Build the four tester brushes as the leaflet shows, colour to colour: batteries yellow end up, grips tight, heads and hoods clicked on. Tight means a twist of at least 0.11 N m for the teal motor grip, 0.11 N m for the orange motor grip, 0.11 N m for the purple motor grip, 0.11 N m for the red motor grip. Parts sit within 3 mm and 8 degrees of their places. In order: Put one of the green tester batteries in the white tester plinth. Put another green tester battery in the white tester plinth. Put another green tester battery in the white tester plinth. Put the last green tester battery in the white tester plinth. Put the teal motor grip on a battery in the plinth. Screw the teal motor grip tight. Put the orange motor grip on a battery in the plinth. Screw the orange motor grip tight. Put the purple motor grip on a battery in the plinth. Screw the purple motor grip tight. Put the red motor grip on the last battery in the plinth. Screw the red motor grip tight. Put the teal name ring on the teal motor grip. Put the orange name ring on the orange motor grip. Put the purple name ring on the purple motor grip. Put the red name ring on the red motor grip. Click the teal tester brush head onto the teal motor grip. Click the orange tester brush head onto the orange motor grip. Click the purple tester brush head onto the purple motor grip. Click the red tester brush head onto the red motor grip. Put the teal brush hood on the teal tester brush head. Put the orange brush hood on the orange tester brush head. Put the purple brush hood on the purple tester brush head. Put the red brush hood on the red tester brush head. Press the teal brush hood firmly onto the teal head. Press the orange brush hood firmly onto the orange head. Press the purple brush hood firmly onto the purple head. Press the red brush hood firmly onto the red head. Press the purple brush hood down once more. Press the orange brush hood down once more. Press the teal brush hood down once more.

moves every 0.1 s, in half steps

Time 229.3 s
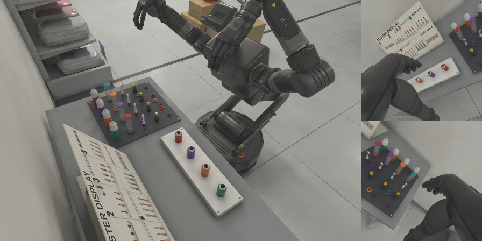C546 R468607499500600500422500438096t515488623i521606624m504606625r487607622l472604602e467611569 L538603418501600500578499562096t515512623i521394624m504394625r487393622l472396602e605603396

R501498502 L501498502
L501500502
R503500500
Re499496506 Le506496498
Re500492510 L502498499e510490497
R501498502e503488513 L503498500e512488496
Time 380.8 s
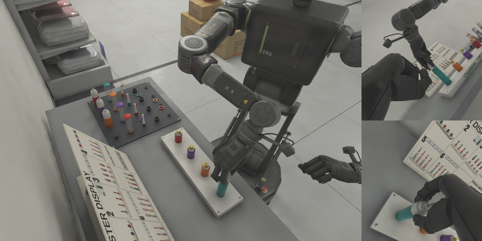C546 R536653337500600499415499448021t513527624i525561625m507566625r490543556l478542551e511596414 L596657340422561489562577485000t535435602i521458564m506460564r490462559l478463555e707603365

R497498505500526500500
R496498508502532499500m499486494
R498498510502534499500t501516495i497489496m499486494
R497498513501532502500t495511497m499485494
R497498513501528502500t493508498
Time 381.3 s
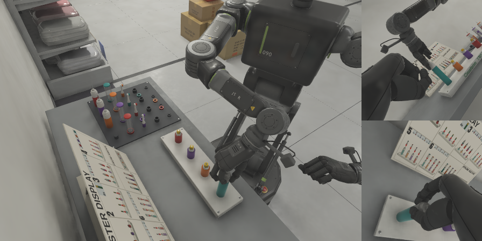C546 R536653336499600499404499471011t525535622i523557624m507565625r490543556l478542551e517597411 L596657340422561489562577485000t535435602i521458564m506460564r490462559l478463555e707603365

R499498514503522500500t492512496i499494498m499489496e522498489
hold
R497498515502506499500
R497498515
Rt494515495i498491497m498485495
Rt495511496i498493498m498489496
Rt498504499i499498499m499496499
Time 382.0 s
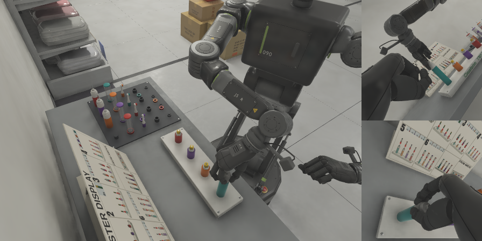C546 R536652336500600499402500478011t524535622i524557624m507566626r490543556l478542551e519597410 L596657340422561489562577485000t535435602i521458564m506460564r490462559l478463555e707602365

Rt500499500i500501500m501500500
Rt500498500i500502500m501501500
Rt499498500m500501499
Rt498497500i499501499m500501499
Rt495493501i499505499m500505500r500499501l500499501
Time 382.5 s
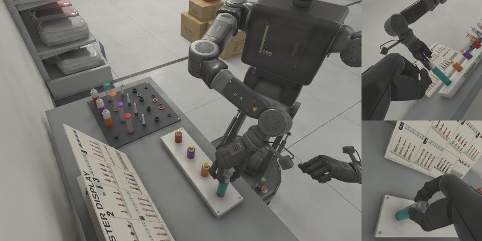C546 R536652337500600499402500479020t527532622i525563625m508569625r490543556l478542551e519597410 L596657340422561489562577484000t535435602i521458564m506460564r490462559l478463555e707603365

Rt490484501i500514499m499510500r500499502
Rt487482502i500517500m499508500r500498506l500499504
Ri499511501m499504500r500499504l500499503
Rt497497501i499503501m499500500l501499506
Rt500502500i499498500r500498503
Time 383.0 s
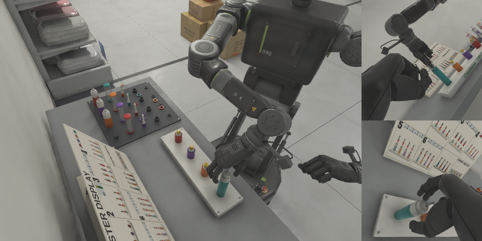C546 R536653338500600500402500479050t514513625i524579625m507578625r490541561l478540555e519597410 L596657340421561489562577484000t535435602i521458564m506460564r490462559l478463555e707603365

Rr500498503l501499504
Rr500499503l500500502
Rl500500501
Rr500501501
Rr500501501
Rr500501501
hold
R498498501
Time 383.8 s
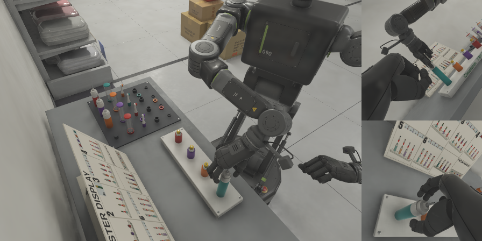C546 R536653338500600500402500479046t515516624i524577625m506577625r490540566l479539559e519597410 L596657340422561489562577485000t535435602i521458564m506460564r490462559l478463555e707603365

hold
R498496501
hold
hold
hold
R500488503
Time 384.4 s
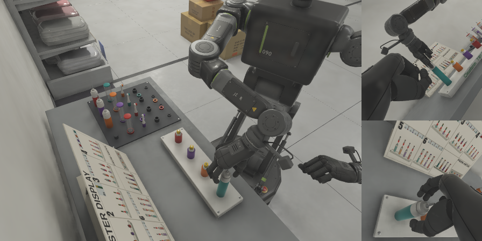C546 R536652337500600500402500479046t515516624i524577625m506577625r490540566l479539559e519597410 L596657340422561489562577485000t535435602i521458564m506460564r490462559l478463555e707603365

R500474503
R500456503
R500444503t500499500i500501500m500501500
R497430503
R489424506500498500500
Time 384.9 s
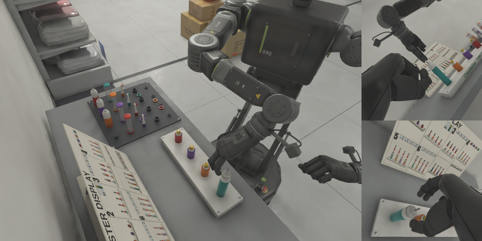C546 R536639337500600500402500479048t515515624i524578625m506578625r490540566l479539559e518591410 L596657340422561489562577485000t535435602i521458564m506460564r490462559l478463555e707603365

R465436526500492500500e459460523
R435458547500482500500e423470548
R416482561500478500500e403486568
R411500565500476500500e405500577
R411506568500474500500e410504586
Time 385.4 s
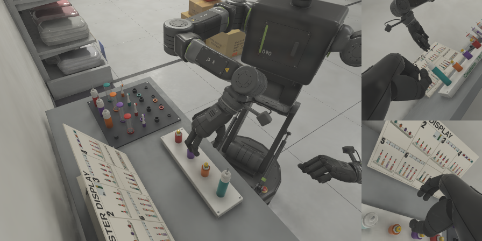C546 R517632350500600499407499462048t515515624i524578625m506578625r490540566l479539559e499586423 L596657340422561489562577484000t535435602i521458564m506460564r490462559l478463555e707603365

R412510566500474500500e418506593
R411512568500476500500e427506601
R409512569500476500500e435508607
R408510570500474500500e443506611
R406516571502474499500e453510613
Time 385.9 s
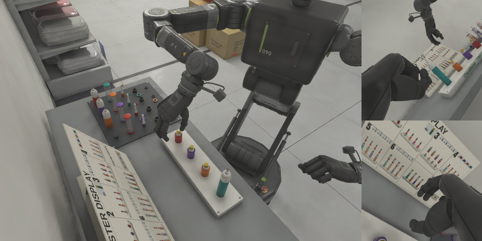C546 R493636367500600499419499442048t515515624i524578625m506578625r490540566l479539559e480587450 L596657340422561489562577485000t535435602i521458564m506460564r490462559l478463555e707603365

R403510568500476500500e463508613
R403512568500476500500e473508612
R408512567500476500500e482508608
R409508569500474500500e491504603
R410512570500474500500e497506598
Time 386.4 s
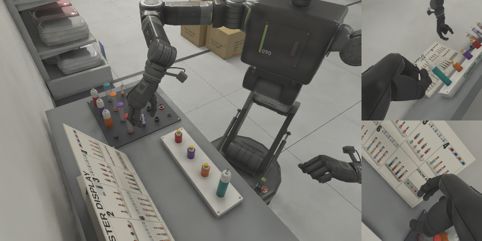C546 R469639384500600500434500425048t515515624i524578625m506578625r490540566l479539559e473589479 L596657340421561489562577484000t535435602i521458564m506460564r490462559l478463555e707603365

R406512571500476500500e502506591
R405514570500476500500e506506580
R405514567500474500500e509504568
R407514566500474500500e510502556
R409512566500476500500
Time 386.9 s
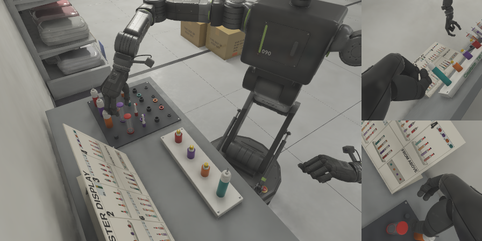C546 R444643401500600500453500412048t515515624i524578625m506578625r490540566l479539559e474590499 L596657340422561489562577484000t535435602i521458564m506460564r490462559l478463555e707603365

R412510566500476500500
R411514565500474500500
R420530557498476501500
R437550549500480503500
R466566531
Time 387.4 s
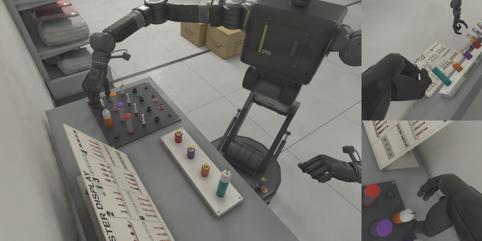C546 R424651416500600499471499404048t515515624i524578625m506578625r490540566l479539559e475594503 L596657340422561489562577484000t535435602i521458564m506460564r490462559l478463555e707603365

R487574513
R500566500
R500552497500500500500
R500536497
R500524500e499502493
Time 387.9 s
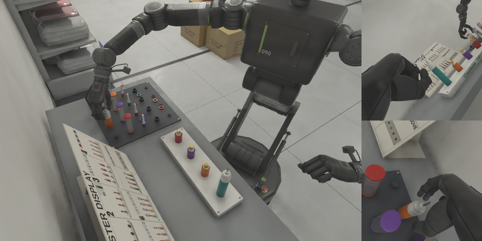C546 R423666416500600499471500404048t515515624i524578625m506578625r490540566l479539559e475599500 L596657340422561489562577484000t535435602i521458564m506460564r490462559l478463555e707603365

R503512500
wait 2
R500498500
hold
R502498499
R504498499t500503500i500498500m500497500
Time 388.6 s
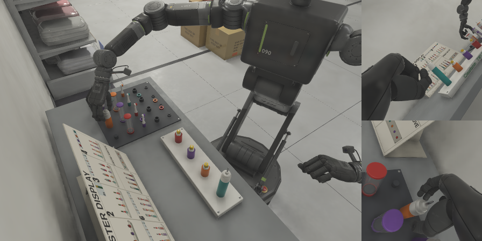C546 R424667416500600499471499404048t515515624i524578625m506578625r490540566l479539559e475599500 L596657340422561489562577484000t535435602i521458564m506460564r490462559l478463555e707603365

Rt500505500i500495500m500495500
Rt500505500m500495500
Rt500504500i500496500m500495500
Rt500504500i500496500m500495500
Rt500504500i500496500m500495500
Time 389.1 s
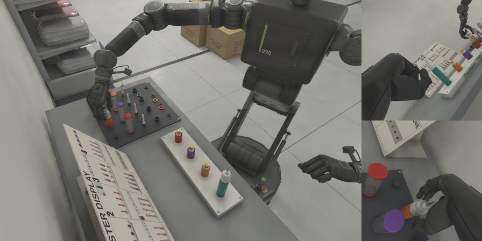C546 R424667416500600499471499404035t515521624i524572625m506571626r490540566l479539559e475599500 L596657340422561489562577484000t535435602i521458564m506460564r490462559l478463555e707603365

Rt500504500i500496500m500495500
Rt500504500i500496500m500495500
Rt500504500i500496500m500495500
Rt500505500i500496500m500497500
Rt500500499i500496500m500500499
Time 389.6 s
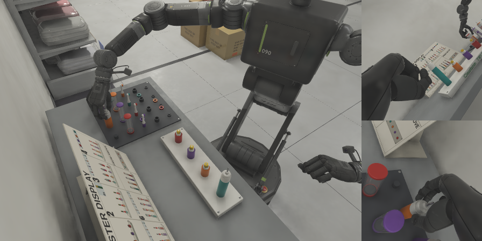C546 R424667416500600499471499404025t515526625i524566625m506565626r490540566l479539559e475599500 L596657340422561489562577484000t535435602i521458564m506460564r490462559l478463555e707603365

Rt500504499i500499500m500497499
Rt501510498i499497499m500494498r500500498l500500499
Rt501513497i499497499m500493498r500500497l501500497
Ri499496499r500500497
Ri499495499r500500497l501500497
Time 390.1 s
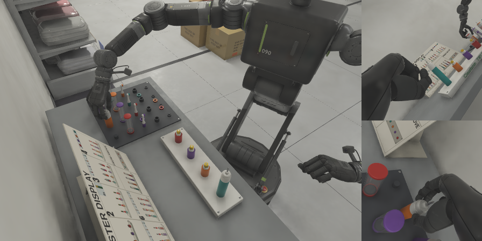C546 R424667416500600499471499404023t515527624i524566625m506564626r490540563l479539557e475599500 L596657340422561489562577484000t535435602i521458564m506460564r490462559l478463555e707603365

Rm500493498r500500497
R502498499t500512497r500500497l500500498
R503498497
Rr500501497l500500498
Rl500501498
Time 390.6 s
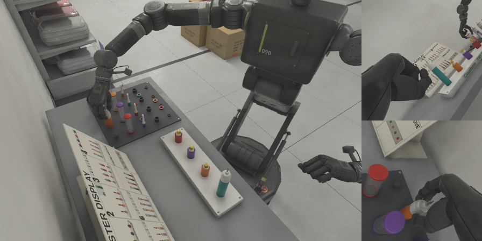C546 R424667416500600499471499404023t515527624i524565625m506564626r490541558l479540553e475599500 L596657340422561489562577484000t535435602i521458564m506460564r490462559l478463555e707603365

Rt501513497i499494498l500501498
Rm499492497r499501498
R500494500t501514497l500501499
R500486500r500501499l500501499
R500474500r500502499
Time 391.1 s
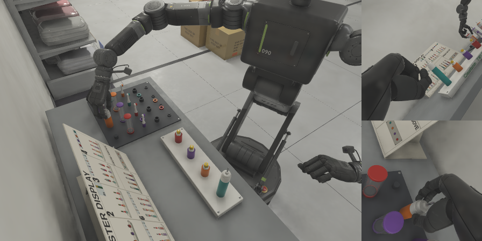C546 R424665416500600500471500404023t515527624i523565625m506564626r490542556l478541551e475598500 L596657340422561489562577484000t535435602i521458564m506460564r490462559l478463555e707603365

R500464500
R500452500
R503442500t501515496i499493498
R503434500t501516496m500492497
R500424500
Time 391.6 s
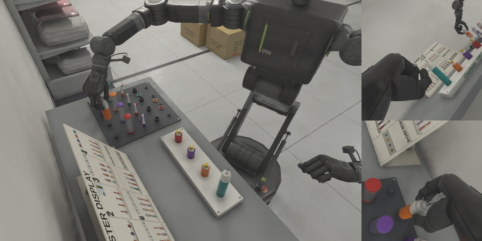C546 R424652416500600499471499404023t515527624i523565625m506564626r490543556l478541551e475595502 L596657340422561489562577484000t535435602i521458564m506460564r490462559l478463555e707603365

R503416495500498500500
R512412490
R532428479502490499500
R555456466502476499500e497484490
R574480455500466500500
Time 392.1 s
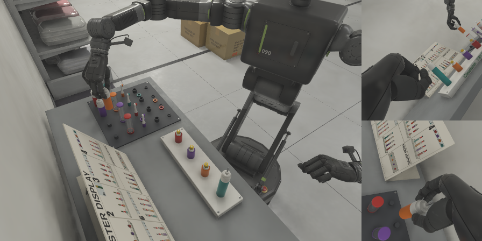C546 R433635410500600500483500402023t515527624i523565625m506564626r490543556l478541551e475590502 L596657340422561489562577484000t535435602i521458564m506460564r490462559l478463555e707603365

R583490450500462500500
R585496449500462500500
R586500448500464500500
R585500449499464498500
R585498449499464498500e494498461
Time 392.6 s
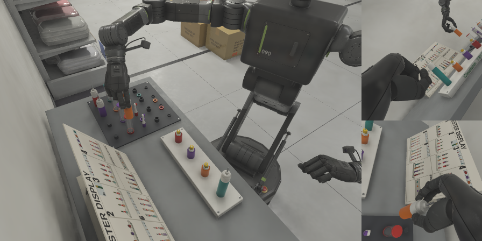C546 R456635397500600499516499401022t515527624i523565625m506564626r490543556l478541551e474591495 L596657340422561489562577484000t535435602i521458564m506460564r490462559l478463555e707603365

R585500449500464500500
R583498450500464500500
R586500450502464499500
R583496450500466500500
R585496449499464498500e501500438
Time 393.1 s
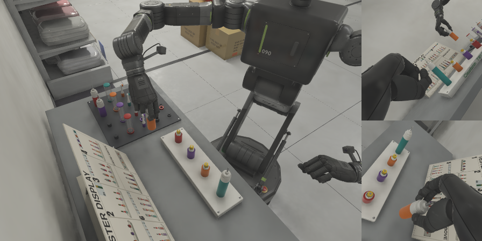C546 R478635383500600500547500412022t515527624i523565625m506564626r490543556l478541551e473591482 L596657340422561489562577484000t535435602i521458564m506460564r490462559l478463555e707603365

R584496447499464498500e503498433
R582498449500464500500t500516496e507500430
R583500453500464500500e510504430
R583496453499464498500
R586500453500464500500
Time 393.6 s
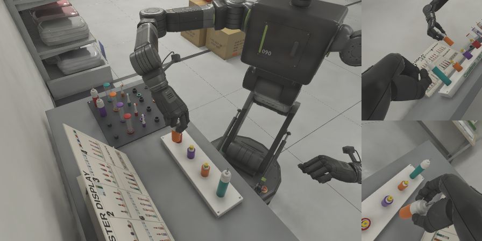C546 R501635370500600500573500432022t515527625i523565625m506564626r490543556l478541551e475592464 L596657340422561489562577485000t535435602i521458564m506460564r490462559l478463555e707603365

R582498451500464500500
R581498454500464500500
R577498455499466498500e533498424
R574500455497468500500
R558510463498474501500
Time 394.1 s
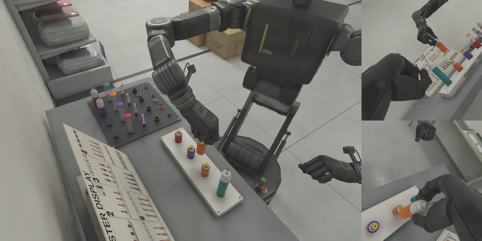C546 R522635358500600500591500458022t515527625i523565625m506564626r490543556l478541551e483592443 L596657340421561489562577485000t535435602i521458564m506460564r490462559l478463555e707603365

R542526476500482500500
R521536488
R507540496499498498500
R500534500
R498524501
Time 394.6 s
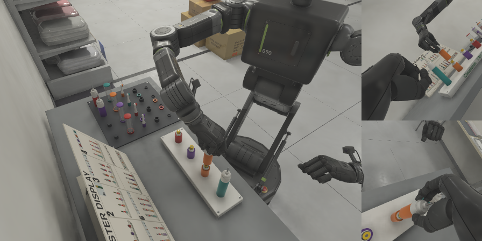C546 R526644355501600500593499463022t515527625i523565625m506564626r490543556l478541551e488598437 L596657340422561489562577485000t535435602i521458564m506460564r490462559l478463555e707603365

R500512503
R500506503
hold
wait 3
R498496504
R499496506
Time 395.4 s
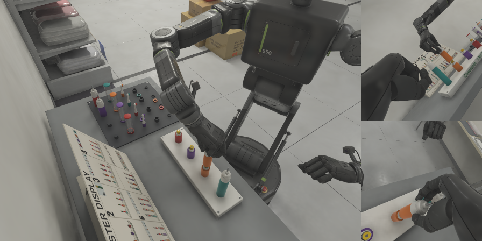C546 R526646355501600500593499463022t515527625i523565625m506564626r490543556l478541551e488599438 L596657340422561489562577485000t535435602i521458564m506460564r490462559l478463555e707603365

R499496506
hold
hold
hold
R498500501
R498502501
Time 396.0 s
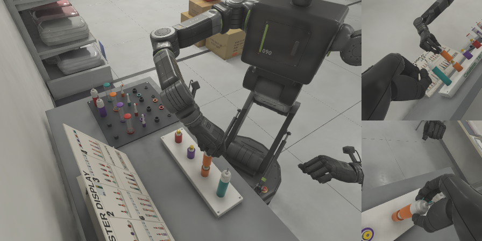C546 R526646355501600500593499463022t515527625i523565625m506564626r490543556l478541551e488599438 L596657340422561489562577485000t535435602i521458564m506460564r490462559l478463555e707603365

R498506501
R498508501
R498508501
R498508501
R498506501
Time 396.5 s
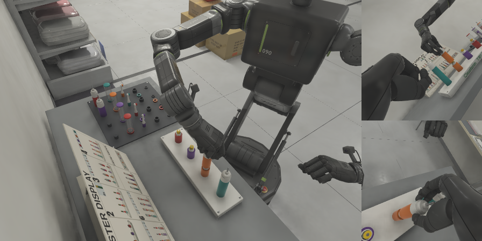C546 R526649355501600500593499463022t515527625i523565625m506564626r490543556l478541551e488600438 L596657340422561489562577485000t535435602i521458564m506460564r490462559l478463555e707603365

R498504501e500494497
Re499492498
hold
hold
hold
R500500503
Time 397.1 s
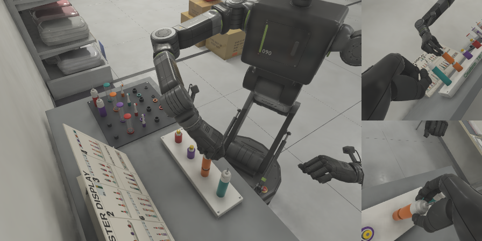C546 R526649355501600500593499463022t515527625i523565625m506564626r490543556l478541551e488600437 L596657340422561489562577485000t535435602i521458564m506460564r490462559l478463555e707603365

R500502503
R500504503
R500504503
R500504503
R500504503
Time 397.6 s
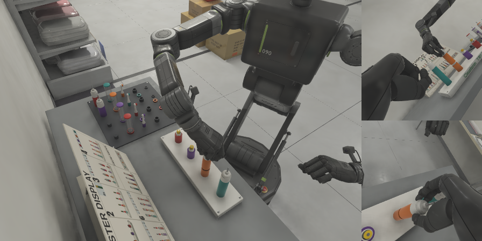C546 R526651355501600500593499463022t515527625i523565625m506564626r490543556l478541551e488601437 L596657340422561489562577485000t535435602i521458564m506460564r490462559l478463555e707603365

R498502501
R498502501
hold
hold
R498502501501512502500
R498502501501528502500
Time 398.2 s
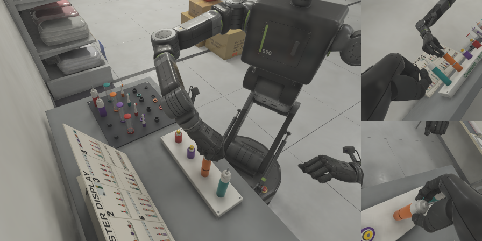C546 R526651355500600500592500460022t515528625i523565625m506564626r490543556l478541551e488601438 L596657340421561489562577484000t535435602i521458564m506460564r490462559l478463555e707603365

R498502501500548500500
R497502503500562500500
R497502503500568500500e475476536
R498502501500568500500e480468529
R498502501499570498500e486466521
